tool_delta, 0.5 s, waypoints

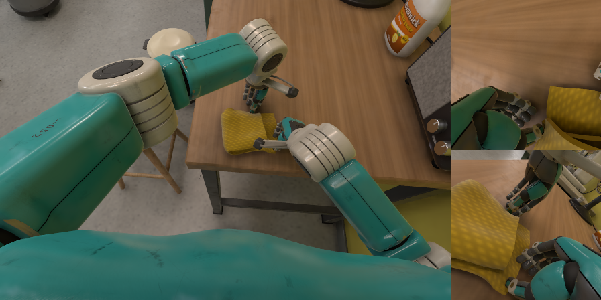R 104 403 204, -21 98 5, 23 0 97, 17, tips 10 17 82, 14 44 83, 2 45 83, -8 44 81, -18 46 72. L 62 401 283, -21 90 -37, -38 -43 -82, 11, tips 10 -21 82, 14 -41 82, 2 -42 82, -8 -42 80, -18 -43 72. Camera 415, 0 91 41, 100 0 0

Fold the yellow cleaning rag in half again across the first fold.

R500500502500500500503t498497501i499501500r500501500l500500500 L515503495502505500489t500492500i500508500m500508500r500510500l500510500
